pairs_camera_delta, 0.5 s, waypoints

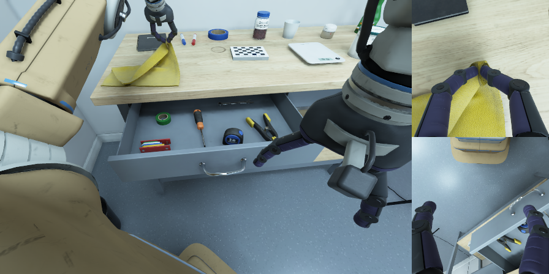R 147 72 256, 0 68 73, -79 -45 42, 126, tips 0 -74 146, 0 74 147. L -154 -384 684, -1 19 98, 100 -2 1, 1, tips 0 7 146, 0 -10 147. Camera 495, 0 -68 -74

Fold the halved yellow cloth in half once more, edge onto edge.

R: position x=+0 y=+0 z=+0 rotation rx=+0.1 ry=+0.0 rz=+0.0 | L: position x=+15 y=-10 z=+14 rotation rx=+4.1 ry=+2.8 rz=+3.4 grip=-1 thumb thumb_x=+0 thumb_y=-14 thumb_z=-7 index index_x=+0 index_y=+20 index_z=-10
